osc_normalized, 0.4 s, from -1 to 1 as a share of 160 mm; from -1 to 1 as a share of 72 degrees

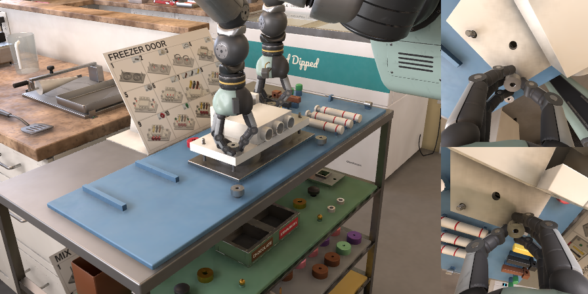R 540 -153 93, 0 0 -100, 90 44 0, 16, tips 0 -15 144, 23 4 144, 0 18 148, -23 4 144. L 444 136 93, 1 0 -100, -67 -74 0, 16, tips 0 15 144, 23 -7 144, 0 -19 148, -23 -6 144. Base. Camera -230 930 566, 61 -68 -42, -75 -66 -4

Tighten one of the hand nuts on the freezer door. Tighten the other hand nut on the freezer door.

[0.003, 0.003, 0.008, 0.000, 0.002, -0.004, 0.74, 0.000, -0.093, 0.034, 0.000, 0.030, 0.004, 0.000, 0.087, 0.022, 0.000, 0.037, 0.010, 0.006, 0.002, 0.011, 0.000, 0.001, -0.002, 0.72, 0.000, 0.085, 0.027, 0.000, -0.026, 0.007, 0.000, -0.086, 0.024, 0.000, -0.024, 0.007, 0.000, 0.000, 0.000]
